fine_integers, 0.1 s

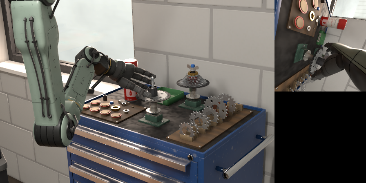R 517 241 124, 65 -57 -50, 58 80 -17, 115, tips 22 18 153, 34 167 122, 6 165 138, -20 160 130. Base. Camera -190 -1109 656, 42 85 -33, 89 -46 -5
51733,24089,12389,5604,20668,-5465,11520,2224,1850,15331,3365,16717,12160,562,16467,13751,-2035,15953,12968,0,0,0

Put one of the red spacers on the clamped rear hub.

50484,25099,13579,5619,20669,-5469,11520,2277,1874,15348,3358,16729,12145,574,16481,13735,-2024,15909,12970,4,0,0
